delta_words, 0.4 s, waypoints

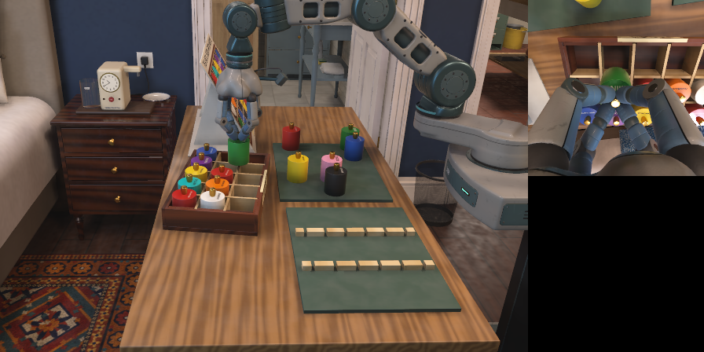R -49 441 1165, 0 100 -1, -76 -1 -65, 8, tips 0 -14 156, 13 0 156, 0 13 156, -14 0 155. Base. Camera 585, 1 43 90, 100 -2 0

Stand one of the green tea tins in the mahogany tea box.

R left 27 down 4 near 2 tipaway 0 close 8t500509496i486500492m500486492r514500493
